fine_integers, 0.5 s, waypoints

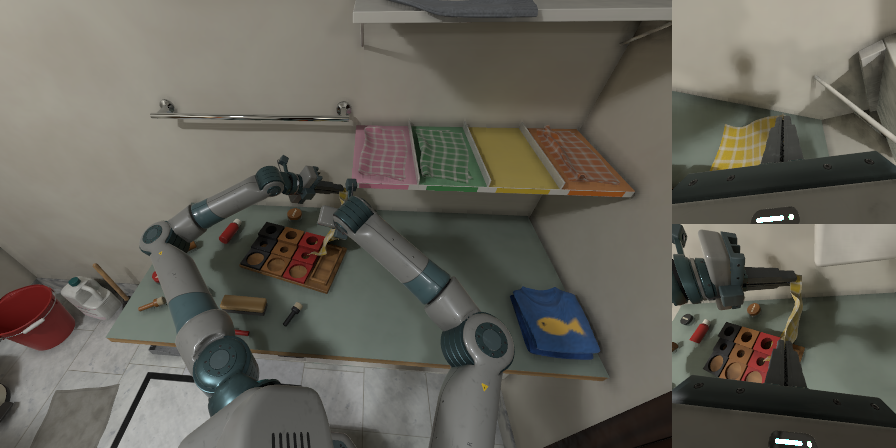R 506 426 183, 28 60 -75, 68 -67 -29, 2. L 626 558 178, 87 -13 -48, 40 -40 83, 2. Base. Camera 107 -87 834, 44 56 -71, 77 -63 -3
50637,42616,18265,-23913,-8508,-6796,217,62580,55772,17825,19358,11644,10287,227,0,0,0

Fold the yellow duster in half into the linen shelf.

49496,43356,18908,-23855,-8454,-6772,128,61444,56529,18381,19348,11646,10278,33,-8,4,6
